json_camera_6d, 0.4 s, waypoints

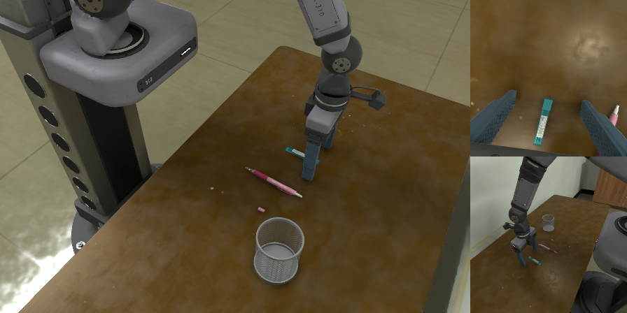R 187 4 899, 0 67 74, -50 64 -58, 100. Camera 1145, 0 -67 -74
{"arm": {"position": [0.187, 0.004, 0.899], "rotation": [0.868, 0.369, -0.333, -0.497, 0.643, -0.582], "gripper": 0.100}}

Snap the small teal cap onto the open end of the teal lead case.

{"arm": {"position": [0.189, 0.008, 0.901], "rotation": [0.820, 0.423, -0.386, -0.573, 0.609, -0.549], "gripper": 0.100}}
